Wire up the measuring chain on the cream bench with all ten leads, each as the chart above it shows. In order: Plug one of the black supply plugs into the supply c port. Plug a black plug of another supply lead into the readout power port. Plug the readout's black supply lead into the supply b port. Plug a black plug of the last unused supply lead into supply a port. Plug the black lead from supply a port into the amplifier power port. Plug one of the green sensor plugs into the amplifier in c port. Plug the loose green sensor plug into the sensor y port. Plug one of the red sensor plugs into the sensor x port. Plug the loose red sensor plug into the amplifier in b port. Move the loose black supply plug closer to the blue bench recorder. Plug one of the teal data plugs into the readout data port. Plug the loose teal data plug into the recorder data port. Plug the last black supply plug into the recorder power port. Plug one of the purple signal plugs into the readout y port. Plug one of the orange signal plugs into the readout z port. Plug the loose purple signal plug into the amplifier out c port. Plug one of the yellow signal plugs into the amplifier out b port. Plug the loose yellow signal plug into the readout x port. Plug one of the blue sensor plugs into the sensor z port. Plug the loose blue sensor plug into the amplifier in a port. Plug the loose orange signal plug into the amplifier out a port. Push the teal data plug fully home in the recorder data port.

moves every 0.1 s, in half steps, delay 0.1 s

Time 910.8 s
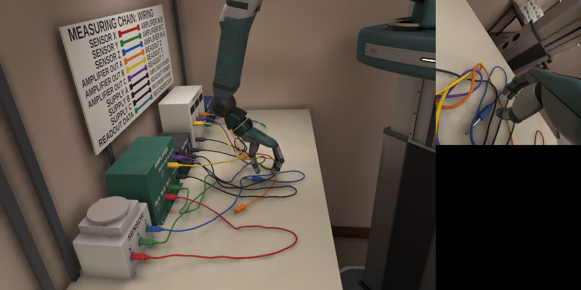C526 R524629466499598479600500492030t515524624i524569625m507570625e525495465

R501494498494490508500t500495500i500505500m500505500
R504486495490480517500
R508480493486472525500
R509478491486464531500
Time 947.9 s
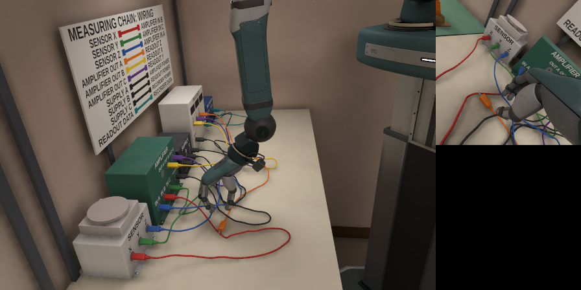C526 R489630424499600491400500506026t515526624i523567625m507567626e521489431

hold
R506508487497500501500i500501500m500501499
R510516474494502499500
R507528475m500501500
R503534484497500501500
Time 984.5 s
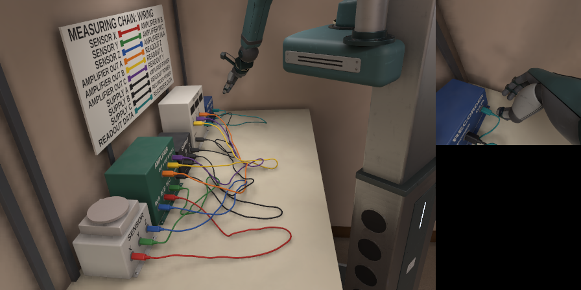C526 R496610609445583502522511597026t515526624i524567625m507567625e543493535

R479554503
R484546500502498501500
R489534501501498498500
R494518501
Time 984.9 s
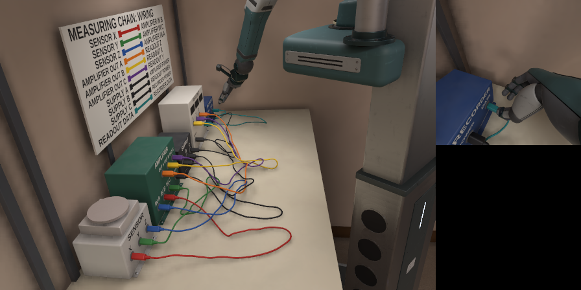C526 R491621609445583502519511597026t515526624i524567625m507567625e542505535

R500506500500500500500
hold
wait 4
R499500502
hold
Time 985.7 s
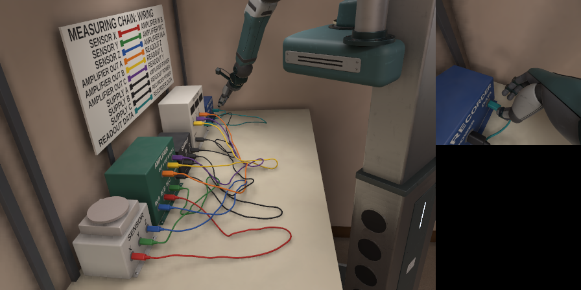C526 R491622610445583501519511598026t515526624i524567625m507567625e542506535

hold
hold
R496508499
R490516500500498500500
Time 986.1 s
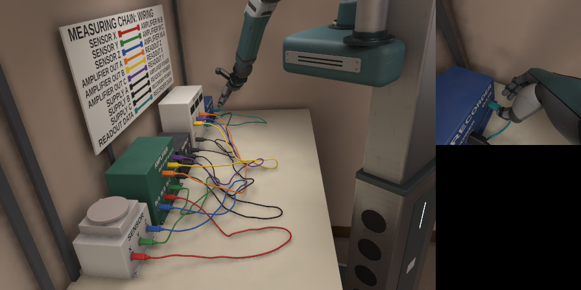C526 R490623610445583501519511598026t515526624i524567625m507567625e542506535

R484524500
R483524502502498501500
R487520500
R492514501500498500500
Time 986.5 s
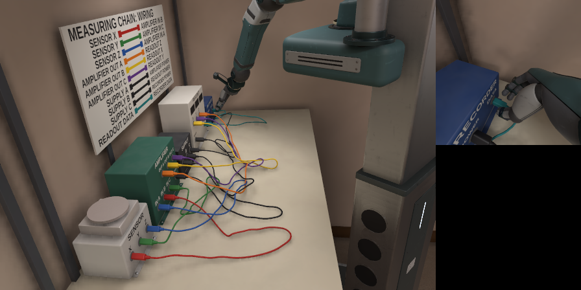C526 R487628610445583501517511598026t515526624i524567625m507567625e541513534

hold
hold
hold
Rt500505500i500495500m500496500
hold
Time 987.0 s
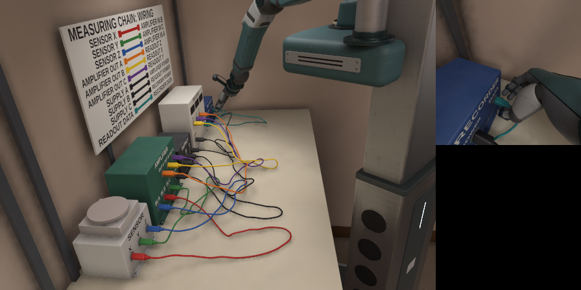C526 R487629610445583500517511598024t515527624i524566625m507566625e540514534

Ri500495500m500496500
Rt500503500i500495500m500496500
Rt500499500i500495500m500496500
Ri500495500m500496500
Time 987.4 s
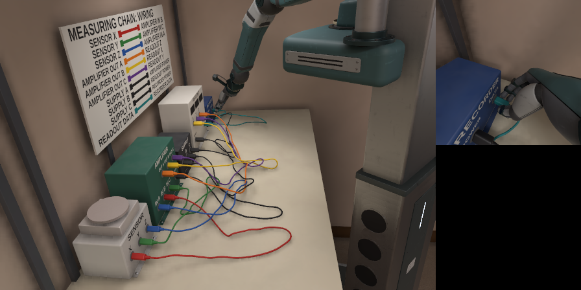C526 R487629610445583500517511598014t515531624i524559626m507561625e540514534

Rm500496500
Rt501507498i499496498m500498499
Rt502522493i498490496m499493496
Rt504533486i496484493m499487493
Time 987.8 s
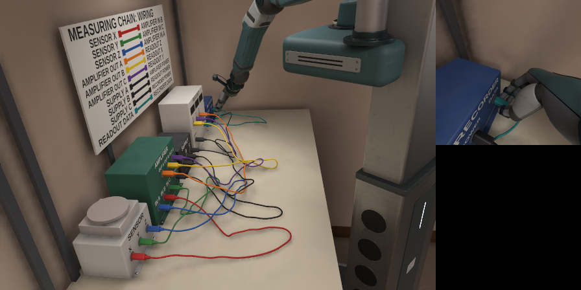C526 R487629610445583500517511598010t515532623i524557625m506557624e540514534

R500500500t504534484i496482492m499485492
Rt504534484i496480491m499484492
hold
hold
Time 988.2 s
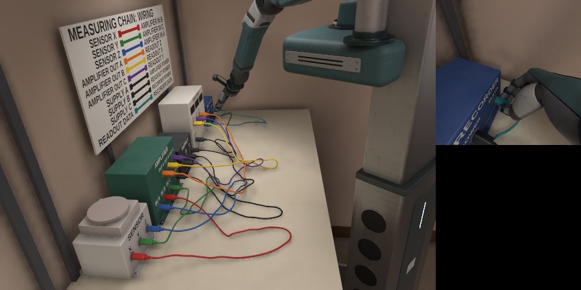C526 R487629610445583500517511598008t515534623i524557625m509557624e541514534

hold
R493500499t504532485i496482492m496485492
R489500501t504531485i496483492
R489498501t504530487i495484493m495486493
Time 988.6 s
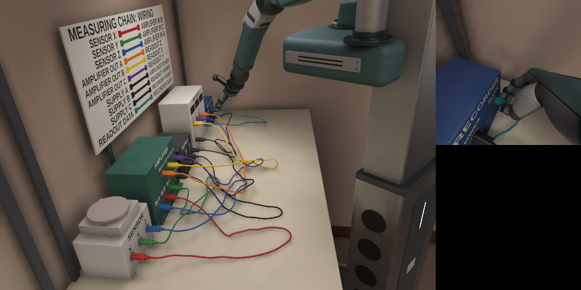C526 R487629610445583500517511598008t515534624i526556625m510557624e541515534

Rt505529487
hold
R494500501t507530486i498483492
Rt508533484i498481492m501484492
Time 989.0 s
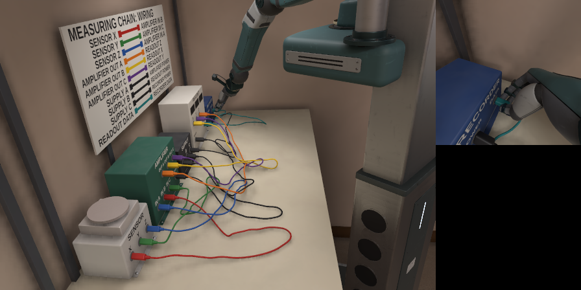C526 R486629610445583500517511598008t513534623i523557625m504557624e540515533

R490500502
R485498503502498501500i495483492
Rt506531486i493485493m495485492
R486498501t506528488i493487494m495487493
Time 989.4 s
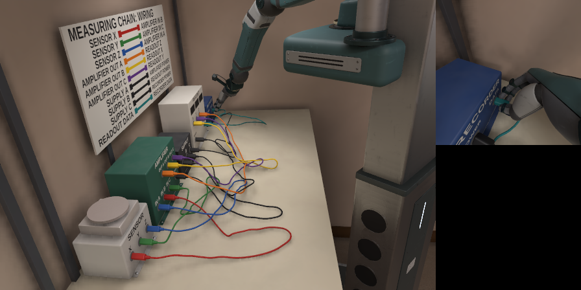C526 R486629611445583500517511598007t514534624i526555625m509557624e540515533

Rt507527489i495488495
Ri498486494m498488494
Rt509529487i498485493m500487493
R487500503t509530486
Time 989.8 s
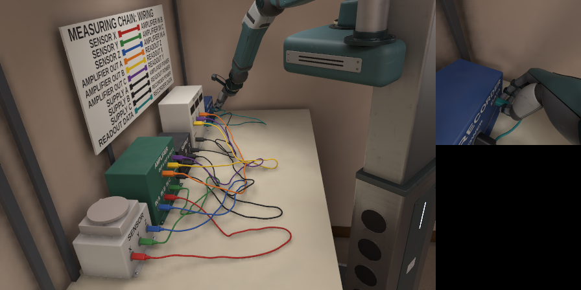C526 R485629611445583500517511598008t513533624i525556625m506557624e540515533

R483500504
Rt508531486
Rt506533485i495485493
Rt506534484i495484493m498486493
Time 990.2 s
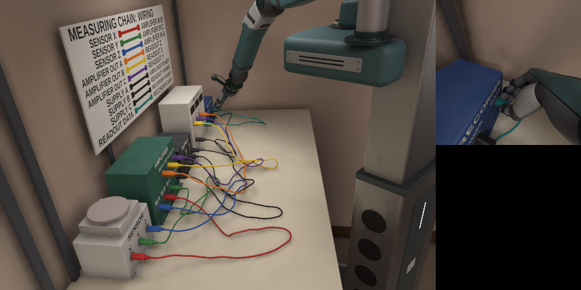C526 R485629611445583500517511598008t513533623i524555625m507556623e540516533

hold
R485500503t508535483i497483492
R482500503
R479500503
R479502503501496498500t509533484i494488494
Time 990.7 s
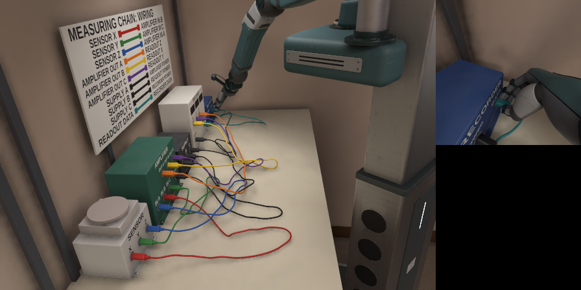C526 R485628611444583500517511598006t510534623i526552623m507557624e540516533

Rt509532486i494490496m498487494
Rt510531487m498488494
hold
Rt512528489
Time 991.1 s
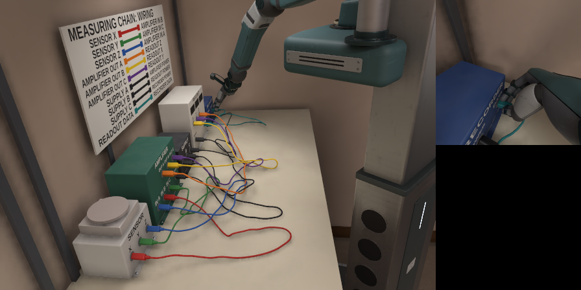C526 R484628611445583500516510598005t506534623i522551623m507557624e540516533

R484512500i499491496m499489495
R482516500500498500500t512527489
R479516501t511527490i498492497
Rt511526490i498493497m498490495
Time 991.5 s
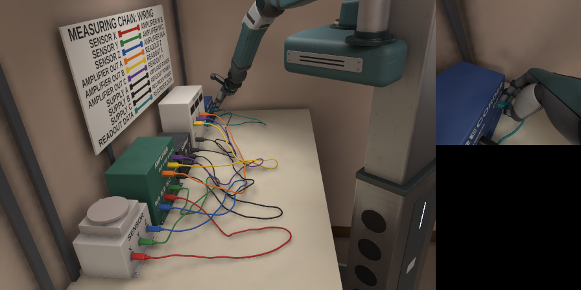C526 R484628611444583500516510598005t506533623i523550623m507556624e540517533

hold
hold
R495516493500500500500
R507518488t512529489i499492497m500490495
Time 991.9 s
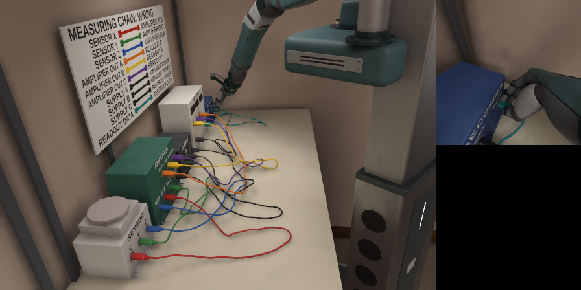C526 R484628612444583500516510598005t506533623i522550623m506556624e540516533

R506518489
Ri497490495m499487493
R501516493t508525489
R502516494497500497500t508524491i497491496m499487494
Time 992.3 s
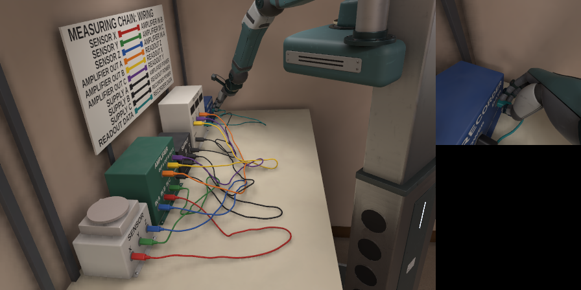C526 R485628611444583502516509598005t508535623i524552624m506558625e540516533

Rt506518494i498493497m500491495
Rt502506498i500498499m500497498
R505514494t500499500i500501500m499501500
R508514494t500497500i500503500m499503500
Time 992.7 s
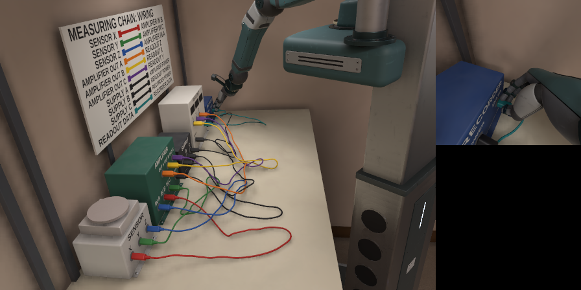C526 R485628611444583502517509598007t508534623i524553624m507559625e540515533

R514512493t500496500i500505501m499505500
R514510493t504494500i501512501m500507500
R508508496t505496501i500512501m500504501
R503500497t505498501i499509501
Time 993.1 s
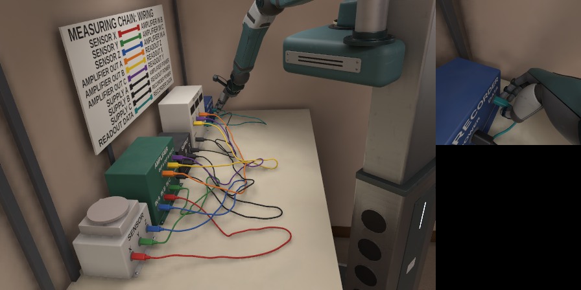C526 R487630610445583501517510598018t509529623i524560625m506564625e541515534

Rt503500501i499502501
hold
Rt501501500
R502500501503498500500
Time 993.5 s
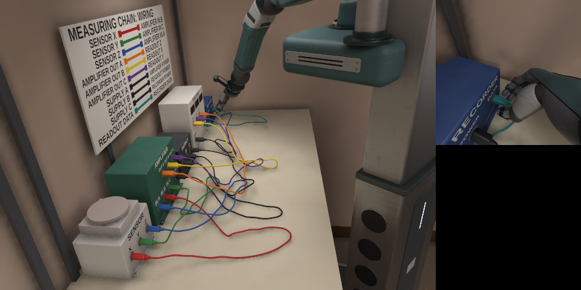C526 R487630609445583501517510598024t514527624i524566626m506566626e541515534

R504498498517492501500t501500500
R505496494534486502500t501500500
R506496492547484503500
R508498491554484503500
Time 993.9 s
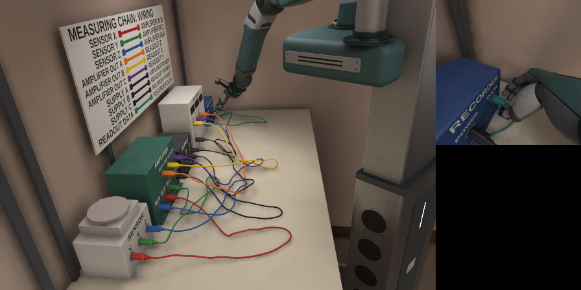C526 R488629609444582512510492599023t515528624i524566626m506566626e541516534

R505502491553486502500
R502506491544490500500t500505500i500494500m500494500
R499504494526494500500
R500502497510498500500i500494499m500494499
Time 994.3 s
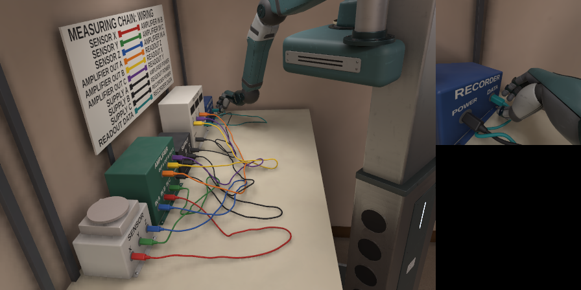C526 R489629608442574533501459591018t515530624i524563626m506562626e542525532

Rt500504500i500499499m500494499
Rt500504500i500501500m500495500
Rt500504500m500496500
Rt500504500m500495500
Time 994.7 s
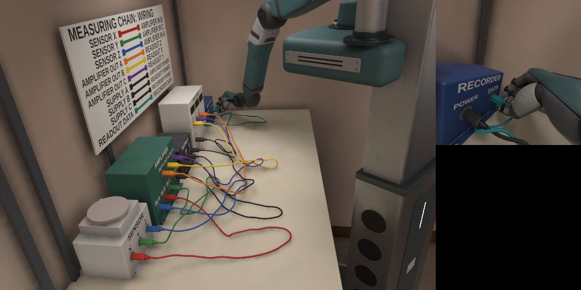C526 R489629608441573535500457590009t515535624i524561625m506556625e542525532

Rt500502499i500499499m500499499
Rt501509497i499495499m500496498
Rt501516494i499493498m499493496
Rt502518493i499492498m499490495
Rt503517493i499493497m499489494
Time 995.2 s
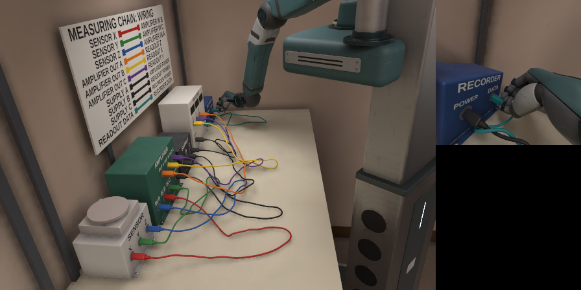C526 R489629608441573535500457590003t514539623i523558625m506555626e542525532

Rt503516494m500490495
Rt502510497i499495499m500493497
Rt501505499i499498500m500496498
Rt501502500i500499500m500497499
R495502503m500496498
